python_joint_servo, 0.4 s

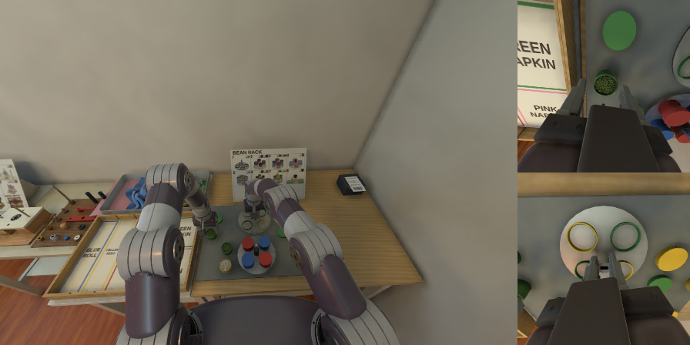R joints -22 73 12 48 0 47 10, 559 8 45, 0 0 -100, 20 -98 0, 21. L joints 4 49 19 91 0 20 -7, 470 221 68, 0 0 -100, -5 -100 0, 62. Torso joints 801. Base. Camera 27 -1 862, 72 -2 -69, -3 -100 0
right.servo_j([-0.377, 1.273, 0.211, 0.840, -0.003, 0.815, 0.180])
right.gripper.move(0.021)
left.servo_j([0.075, 0.861, 0.331, 1.591, -0.006, 0.354, -0.124])
left.gripper.move(0.062)
torso.move(0.801)
base.move(0.000, 0.000, 0.000)

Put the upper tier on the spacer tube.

right.servo_j([-0.396, 1.033, 0.266, 1.024, -0.004, 0.816, 0.200])
right.gripper.move(0.011)
left.servo_j([0.075, 0.859, 0.332, 1.594, -0.006, 0.352, -0.124])
